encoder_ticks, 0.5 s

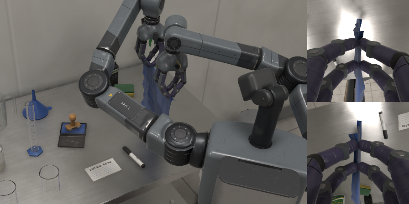R joints 115 -18 -78 76 112 -99 -26, 399 334 320, 0 0 -100, -56 83 0, 0, tips 22 -9 177, 22 9 177, -22 7 177, -22 -10 177. L joints 104 71 -78 80 -90 115 -46, 580 456 318, 0 0 -100, 56 -83 0, 0, tips 22 8 177, 22 -10 177, -22 -7 177, -22 11 177. Torso joints 653. Camera -986 135 1332, 78 14 -61, 23 -97 7
3358,1838,1161,2907,3323,923,1755,0,22,-9,177,22,9,177,-22,7,177,-22,-10,177,3230,2855,1155,2961,1028,3358,1523,0,22,8,177,22,-10,177,-22,-7,177,-22,11,177,653

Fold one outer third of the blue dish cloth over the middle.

3358,1838,1161,2907,3323,923,1755,0,22,2,172,22,-5,171,-22,-7,171,-22,5,170,3230,2852,1156,2959,1028,3358,1524,0,22,-2,173,22,5,171,-22,6,171,-22,-3,171,653
